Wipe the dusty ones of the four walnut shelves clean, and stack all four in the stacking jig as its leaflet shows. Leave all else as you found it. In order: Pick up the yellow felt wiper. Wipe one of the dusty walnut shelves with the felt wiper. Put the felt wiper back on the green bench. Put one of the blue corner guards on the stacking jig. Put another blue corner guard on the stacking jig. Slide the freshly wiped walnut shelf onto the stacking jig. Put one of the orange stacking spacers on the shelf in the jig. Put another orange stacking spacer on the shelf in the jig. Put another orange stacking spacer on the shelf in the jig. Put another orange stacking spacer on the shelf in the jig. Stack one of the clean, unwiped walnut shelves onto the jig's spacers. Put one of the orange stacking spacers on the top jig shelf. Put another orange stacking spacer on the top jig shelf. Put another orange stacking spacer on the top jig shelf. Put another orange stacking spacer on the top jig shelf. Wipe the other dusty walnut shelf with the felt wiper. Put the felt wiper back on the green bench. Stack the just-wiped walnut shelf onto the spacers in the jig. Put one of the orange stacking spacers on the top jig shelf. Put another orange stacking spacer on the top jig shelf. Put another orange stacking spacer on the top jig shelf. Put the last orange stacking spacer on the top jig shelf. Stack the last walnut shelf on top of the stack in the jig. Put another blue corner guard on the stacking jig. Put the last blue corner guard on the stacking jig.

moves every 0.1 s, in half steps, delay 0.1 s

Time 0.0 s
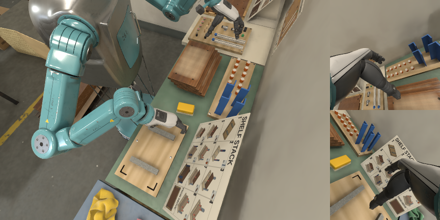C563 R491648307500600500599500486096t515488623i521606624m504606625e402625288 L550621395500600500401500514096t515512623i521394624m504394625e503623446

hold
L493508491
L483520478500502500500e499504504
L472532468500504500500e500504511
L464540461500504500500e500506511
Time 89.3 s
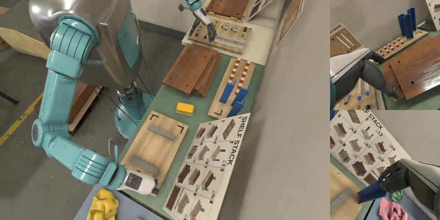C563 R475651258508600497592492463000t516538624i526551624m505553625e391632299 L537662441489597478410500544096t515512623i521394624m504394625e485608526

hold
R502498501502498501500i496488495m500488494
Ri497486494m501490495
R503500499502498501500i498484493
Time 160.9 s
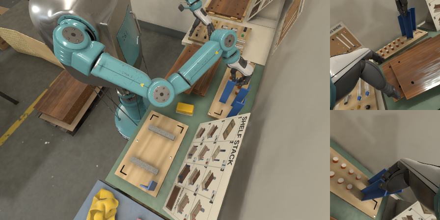C563 R567652360500600500589501455001t515538624i521554625m504554626e486624331 L537662441489597478410500544096t515512623i521394624m504394625e485608526

R498456499
R487454495500492500500
R471462491500482500500
R454478485500474500500
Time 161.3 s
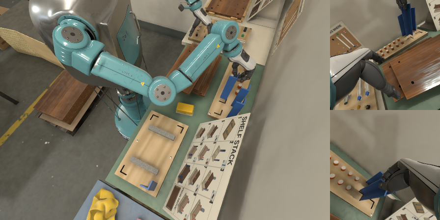C563 R565643360500600500590501457001t515538624i521554625m504554626e488621329 L538662441489597478410500544096t515512623i521394624m504394625e485608526

R443494481500470500500
R441502482500468500500e459518439
R442502484500466500500e458512441
R447500482499466502500
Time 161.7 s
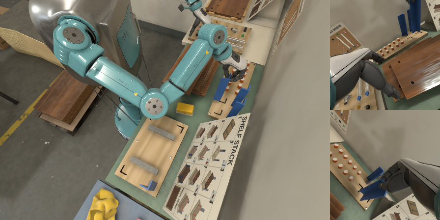C563 R554641356501600500597500477001t515538624i521554625m504554626e481624318 L537662441489597478410500544096t515512623i521394624m504394625e485608526

R451498477499466502500
R457498477500466500500
R460500476502466501500
R462500475501466503500
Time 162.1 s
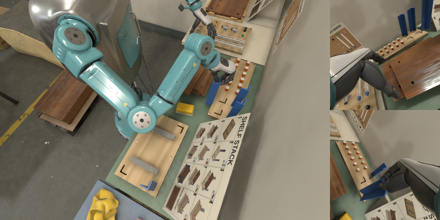C563 R543640351501600500600499505000t515539624i521554625m504554626e469626304 L537662441489597478410500544096t515512623i521394624m504394625e485608526

R461500472499466502500
R464500471500468500500
R464498471502468501500
R463500473502466501500
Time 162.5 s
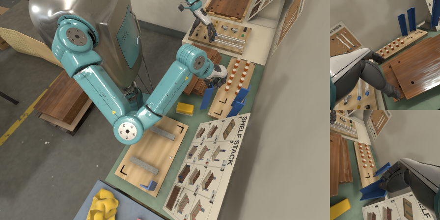C563 R535640345501600500596500529000t515539624i521554625m504554626e460624296 L537662441489597478410500544096t515512623i521394624m504394625e485608526

R462500475499466502500
R464500476499466502500
R462500475500466500500
R463500473502468501500
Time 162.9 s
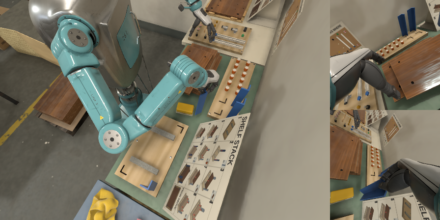C563 R528640341500600500587500550000t515539624i521554625m504554626e454622290 L537662441489597478410500544096t515512623i521394624m504394625e485608526

R461500472502468501500
R459502472502466501500
R458502471503466499500
R456502470503468499500
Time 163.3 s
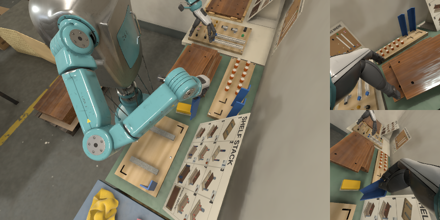C563 R518641334501600501569499572000t515539624i521554625m504554626e442617284 L537662441489597478410500544096t515512623i521394624m504394625e485608526

R454502468503468499500
R456502468503466499500
R458506469503466499500
R468518477501474498500
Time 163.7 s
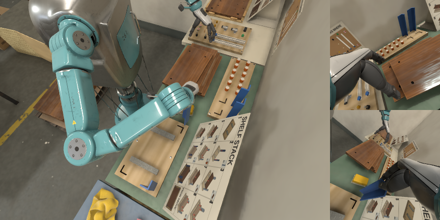C563 R510641328502600503553496585000t515539624i521554625m504554626e435614280 L537662441489597478410500544096t515512623i521394624m504394625e485608526

R478530485501482498500
R489536494
R498534499
R501522503
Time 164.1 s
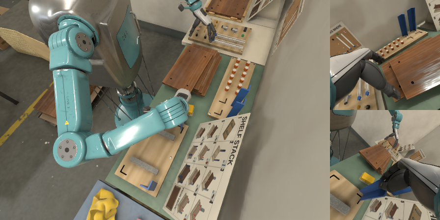C563 R505646325503600505540495592000t515539624i521554625m504554626e430613279 L537662441489597478410500544096t515512623i521394624m504394625e485608526

hold
hold
hold
hold
